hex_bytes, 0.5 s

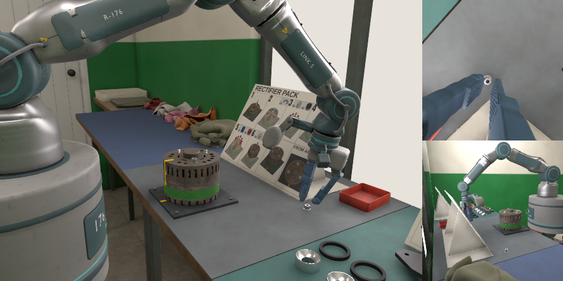R 241 365 773, -18 98 11, -83 -21 51, 16. Camera 399, 0 27 96, 100 0 0

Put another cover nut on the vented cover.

7C57FE85A7FD80D7D4D12
